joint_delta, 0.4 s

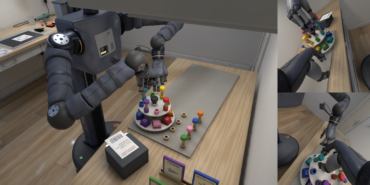R joints 60 41 -49 116 100 -85 -30, 406 -87 960, -4 3 -100, -14 99 3, 31, tips 15 24 124, 23 69 126, 6 69 125, -10 40 66, -21 39 59. L joints 90 50 -104 138 53 -52 46, 372 65 876, 0 0 -100, -58 81 0, 41, tips 16 -19 124, 23 -74 125, 6 -75 125, -10 -41 66, -22 -38 59. Torso joints 629. Base. Camera 838 -717 1479, -49 66 -58, 82 57 -4

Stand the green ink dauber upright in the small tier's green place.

R534483512447530463461501t500501500i500500500m500500500r500500500l500500500 L500500500499500500500499t500500500i500500500r500500500l500500500 B500500500
